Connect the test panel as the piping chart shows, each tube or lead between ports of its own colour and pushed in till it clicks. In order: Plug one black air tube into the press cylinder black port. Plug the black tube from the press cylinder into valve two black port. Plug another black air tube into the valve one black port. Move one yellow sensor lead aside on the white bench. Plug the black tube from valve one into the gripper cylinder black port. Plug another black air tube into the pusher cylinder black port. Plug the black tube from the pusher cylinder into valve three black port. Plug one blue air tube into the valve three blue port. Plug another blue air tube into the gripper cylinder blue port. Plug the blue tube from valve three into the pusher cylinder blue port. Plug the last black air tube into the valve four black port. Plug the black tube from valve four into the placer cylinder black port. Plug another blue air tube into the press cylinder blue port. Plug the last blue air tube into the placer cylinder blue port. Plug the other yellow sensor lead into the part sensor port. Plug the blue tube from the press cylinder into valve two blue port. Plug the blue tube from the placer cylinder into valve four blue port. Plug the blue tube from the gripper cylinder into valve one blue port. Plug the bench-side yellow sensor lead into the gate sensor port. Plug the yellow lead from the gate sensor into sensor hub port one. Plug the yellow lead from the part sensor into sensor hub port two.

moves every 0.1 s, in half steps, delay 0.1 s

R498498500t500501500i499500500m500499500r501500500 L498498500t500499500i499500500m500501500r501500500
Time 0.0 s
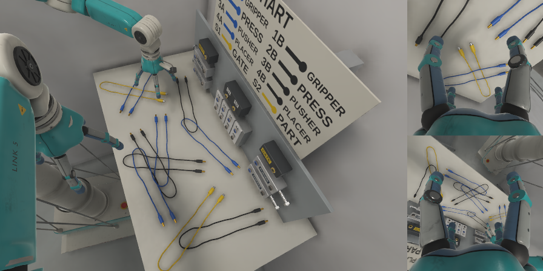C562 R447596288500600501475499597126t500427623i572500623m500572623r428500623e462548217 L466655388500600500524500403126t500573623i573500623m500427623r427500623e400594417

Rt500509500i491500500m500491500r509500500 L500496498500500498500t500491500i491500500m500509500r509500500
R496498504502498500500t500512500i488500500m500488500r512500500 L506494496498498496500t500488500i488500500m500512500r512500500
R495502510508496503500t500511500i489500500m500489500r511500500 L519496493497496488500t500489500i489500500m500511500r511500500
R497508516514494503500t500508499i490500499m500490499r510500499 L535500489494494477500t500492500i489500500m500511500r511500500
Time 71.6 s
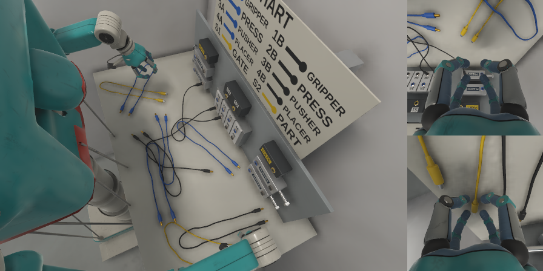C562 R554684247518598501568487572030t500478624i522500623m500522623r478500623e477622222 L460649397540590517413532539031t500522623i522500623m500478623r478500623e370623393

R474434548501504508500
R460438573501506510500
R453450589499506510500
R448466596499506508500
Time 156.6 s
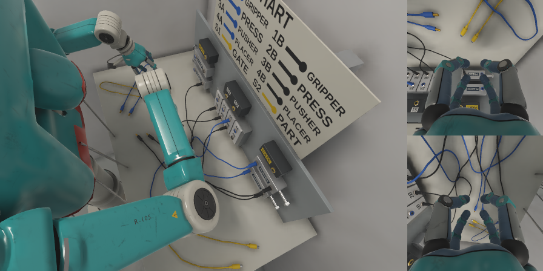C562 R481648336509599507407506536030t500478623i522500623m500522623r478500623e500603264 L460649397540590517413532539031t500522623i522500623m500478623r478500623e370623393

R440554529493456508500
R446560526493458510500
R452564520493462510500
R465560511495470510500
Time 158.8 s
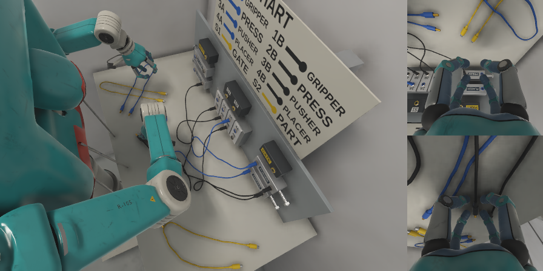C562 R465685343485598512402487487030t500479623i521500623m500522623r478500623e488611269 L460649397540590517413532539031t500522623i522500623m500478623r478500623e370623393

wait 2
Rt500499501
hold
Ri501500501
hold
Rt500503501i497500501m500496500r505500500
Rt500504501i496500501m500495500r506500500
R498500500t500505500i495500500m500495500r506500500
R498500500t500505500i494500500m500495500r506500500
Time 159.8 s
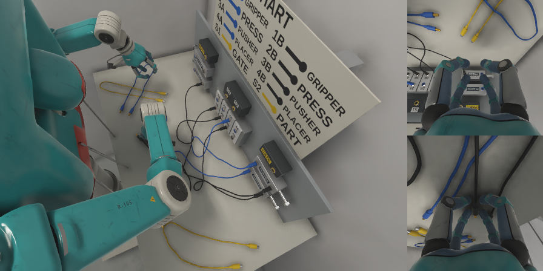C562 R465685343485598512402487487023t500482623i519500623m500519623r482500624e488611269 L460649397540590517413532539031t500522623i522500623m500478623r478500623e370623393

Rt500505500i494500500m500495500r506500500
Rt500505500i495500500m500494500r506500500
Rt500505500i494500500m500499500r502500499
Rt500505500i494500500m500500499r501500499
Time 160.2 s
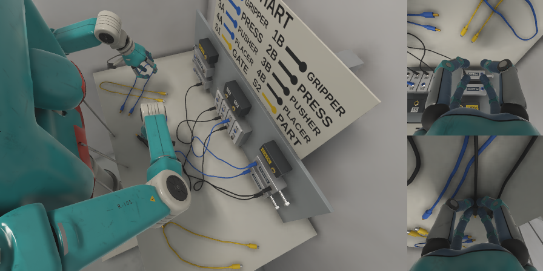C562 R465685344485598512402487487013t500488623i513500624m500515624r486500625e488611269 L460649397540590517413532539031t500522623i522500623m500478623r478500623e370623393

Rt500503498i495500497m500493496r508500496
Rt500510494i485500491m500482491r518500491
Rt500516490i477500485m500475486r526500485
Rt500517489i475500483m500473484r527500483
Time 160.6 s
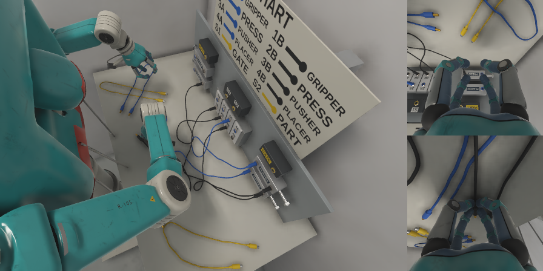C562 R465685343485598512402487487010t500490623i510500623m500514623r487500623e488611269 L460649397540590517413532539031t500522623i522500623m500478623r478500623e370623393

Rt500515490i477500484
Rt500510493i482500488m500476486r524500485
Rt500512492i480500486m500474483r526500483
Rt500513492i479500485m500473483r527500482
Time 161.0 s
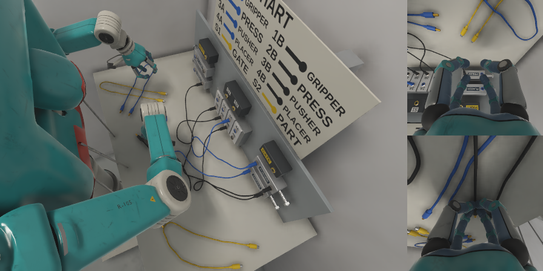C562 R465685343485598512402487487006t500494621i508500622m500513624r487500624e488611269 L460649397540590517413532539031t500522623i522500623m500478623r478500623e370623393

R500492498
R500480498500502500500
R504456498498512498500t500510493i482500488m500476485r524500485
R508432495498522498500t500508495i485500491m500480488r521500488
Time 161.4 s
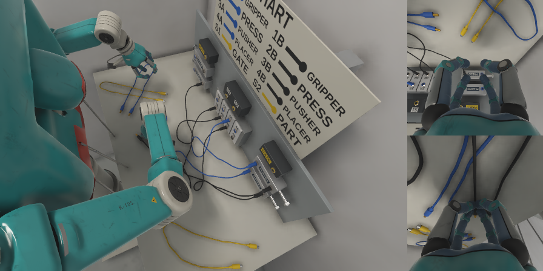C562 R465682343485598512402487489006t500494621i508500622m500513624r487500624e489611269 L460649397540590517413532539031t500522623i522500623m500478623r478500623e370623393

R517414491498530498500
R525406490498538496500
R531408488498542496500t500510494i483500489m500478486r523500486
R535416487498544498500t500512493i481500487m500475485r525500484
